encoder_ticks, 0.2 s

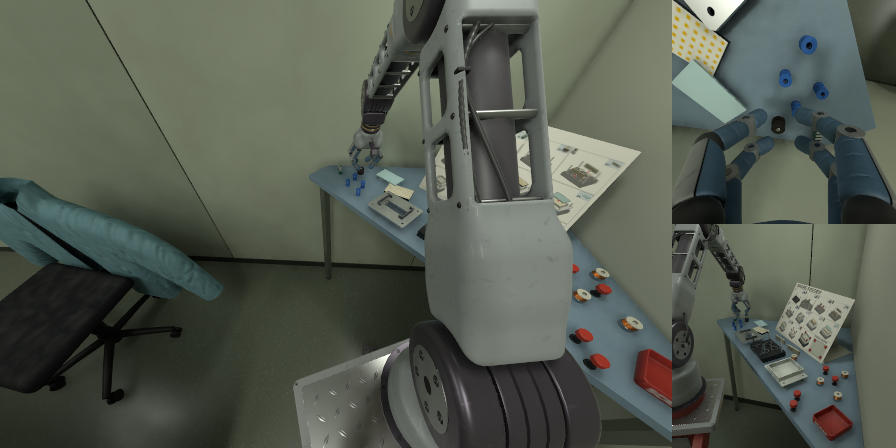R joints 13 40 89 2 36 -97, 972 -151 85, 26 -4 -96, 14 99 0, 30, tips 18 -26 147, 18 20 147, -18 20 147, -18 -20 147. Torso joints 355. Base. Camera 307 166 527, 66 -21 -73, -30 -95 0
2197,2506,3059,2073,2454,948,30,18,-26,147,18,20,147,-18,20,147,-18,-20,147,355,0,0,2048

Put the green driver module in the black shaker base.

2160,2560,2981,2053,2447,1011,23,18,-21,147,18,18,146,-18,18,146,-18,-18,146,355,0,0,2048
